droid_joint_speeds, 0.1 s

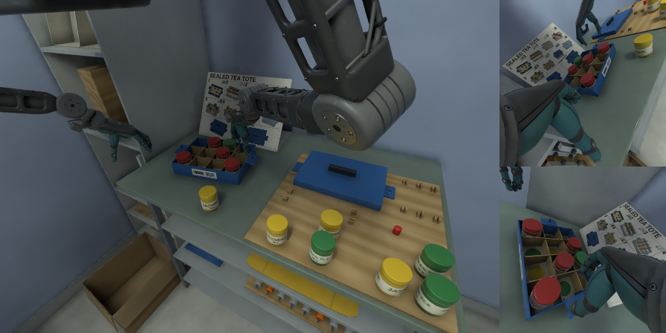R joints 6 35 -45 99 25 -42 5, 425 -123 118, 1 -1 -100, 78 63 0, 67, tips 15 6 124, 24 87 125, 6 88 126, -10 40 66. L joints -27 48 -20 111 46 -32 -23, 303 246 114, 0 0 -100, -71 71 0, 96, tips 15 12 123, 21 -106 124, 4 -106 125, -13 -107 122. Torso joints 610. Base. Camera -242 -350 532, 77 23 -59, 26 -97 -5

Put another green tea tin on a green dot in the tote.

[-0.54, 0.51, 0.21, 0.45, -0.02, 0.27, 0.19, 0.29, 0.000, 0.000, 0.000, 0.000, 0.000, 0.000, 0.000, 0.000, 0.000, 0.000, 0.000, 0.000, 0.00, 0.00, 0.00, 0.00, 0.00, 0.00, 0.00, 0.00, 0.000, 0.000, 0.000, 0.000, 0.000, 0.000, 0.000, 0.000, 0.000, 0.000, 0.000, 0.000, 0.000, 0.000, 0.000, 0.00]
